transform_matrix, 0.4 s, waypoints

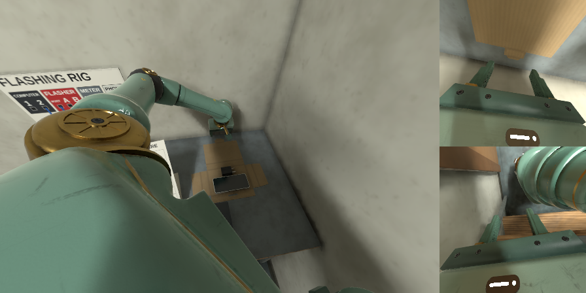R 251 -112 861, 0 1 -100, -94 34 0, 56. L 453 540 865, 17 32 -93, -88 47 0, 76. Base. Head 53 48. Camera 92 63 1439, 40 53 -75, 80 -60 0
right matrix: -0.341 -0.940 0.002 0.251 -0.940 0.341 0.005 -0.112 -0.006 0.000 -1.000 0.861; gripper: 0.056
left matrix: -0.434 -0.885 0.170 0.453 -0.825 0.466 0.320 0.540 -0.363 -0.001 -0.932 0.865; gripper: 0.076
base: 0.000 0.000 0.000
head: 0.922 0.846

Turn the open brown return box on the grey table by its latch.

right matrix: -0.355 -0.935 -0.001 0.251 -0.935 0.355 0.000 -0.112 0.001 0.000 -1.000 0.861
left matrix: -0.434 -0.884 0.174 0.456 -0.821 0.468 0.326 0.548 -0.370 -0.001 -0.929 0.852
base: 0.000 0.000 -0.001
